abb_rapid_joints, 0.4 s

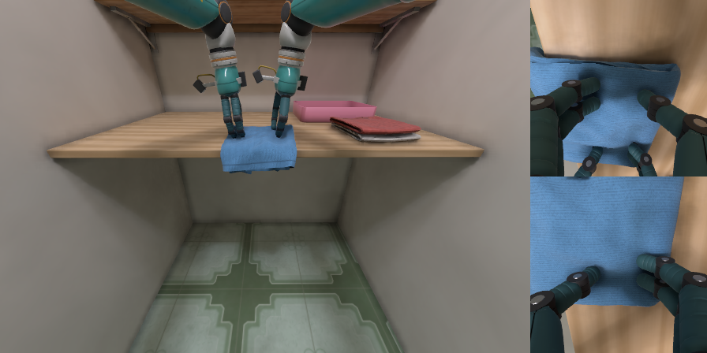R joints 111 19 -73 28 91 -78 29, 693 -16 836, 10 14 -98, 99 4 11, 38, tips 0 -28 145, 12 27 147, -12 27 146. L joints 113 35 -88 47 -76 72 36, 688 93 834, 11 -13 -99, 99 4 10, 39, tips 0 29 145, 12 -27 147, -12 -27 146. Torso joints 398. Base. Head 2 28. Camera 189 3 952, 88 3 -47, 3 -100 0
T_ROB_R: MoveAbsJ [111.5,19.4,-73.2,28.1,91.1,-78.1,29.2], vmax, fine, tool0;
T_ROB_R: g_MoveTo 38.0;
T_ROB_R: Set_thumb [0.0,-28.2,145.2];
T_ROB_R: Set_index [11.5,26.7,146.5];
T_ROB_R: Set_middle [-11.5,27.2,146.3];
T_ROB_L: MoveAbsJ [112.8,35.5,-88.5,47.2,-76.2,71.8,36.2], vmax, fine, tool0;
T_ROB_L: g_MoveTo 38.8;
T_ROB_L: Set_thumb [0.0,28.7,145.2];
T_ROB_L: Set_index [11.5,-27.3,146.8];
T_ROB_L: Set_middle [-11.5,-27.2,146.3];
Set_torso [397.6];
Set_base [0.0,0.0,0.0];
Set_head [2.0,28.0];

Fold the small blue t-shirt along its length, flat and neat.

T_ROB_R: MoveAbsJ [111.5,19.4,-73.2,28.0,91.1,-78.1,29.1], vmax, fine, tool0;
T_ROB_R: g_MoveTo 24.4;
T_ROB_R: Set_thumb [0.0,-21.3,145.2];
T_ROB_R: Set_index [11.5,18.0,146.5];
T_ROB_R: Set_middle [-11.5,20.3,146.3];
T_ROB_L: g_MoveTo 25.1;
T_ROB_L: Set_thumb [0.0,21.7,145.2];
T_ROB_L: Set_index [11.5,-19.2,146.8];
T_ROB_L: Set_middle [-11.5,-20.3,146.3];
Set_base [0.2,0.0,0.0];
Set_head [1.9,28.0];
